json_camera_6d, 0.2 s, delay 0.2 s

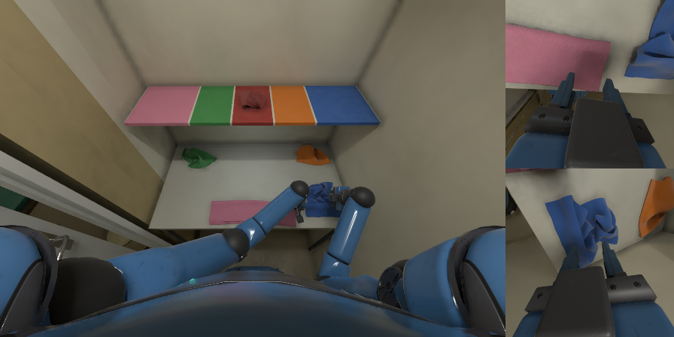R 371 141 793, 0 19 98, 0 -98 19, 45. L 191 208 843, 4 56 83, 99 7 -9, 56. Base. Head 0 54. Camera 1697, 0 -58 -81
{"right": {"position": [0.371, 0.141, 0.793], "rotation": [-1.000, -0.004, 0.002, 0.004, -0.982, 0.188], "gripper": 0.045}, "left": {"position": [0.191, 0.208, 0.843], "rotation": [0.110, -0.829, 0.549, 0.993, 0.071, -0.091], "gripper": 0.056}, "base": [0.000, 0.000, 0.000], "head": [0.001, 0.948]}

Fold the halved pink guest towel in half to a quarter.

{"right": {"position": [0.371, 0.141, 0.793], "rotation": [-1.000, -0.003, 0.003, 0.004, -0.982, 0.188], "gripper": 0.045}, "left": {"position": [0.191, 0.226, 0.871], "rotation": [0.066, -0.814, 0.578, 0.998, 0.051, -0.041], "gripper": 0.056}, "base": [0.000, 0.000, 0.000], "head": [0.001, 0.948]}
